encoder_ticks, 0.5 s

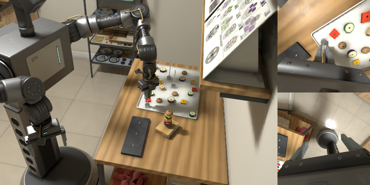R joints 130 47 -119 133 -74 21 -153, 403 -309 224, 0 0 -100, -57 -82 0, 110. L joints 108 37 -125 103 -63 8 124, 521 310 79, 0 0 -100, 49 87 0, 10. Torso joints 781. Base. Camera 1005 -741 1053, -35 69 -63, 88 48 3
3532,2583,696,3558,1211,2287,304,110,3271,2470,621,3219,1328,2141,3462,10,781,0,0,2048

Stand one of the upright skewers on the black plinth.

3533,2585,696,3559,1211,2287,305,110,3293,2469,631,3226,1310,2160,3472,0,781,0,0,2048
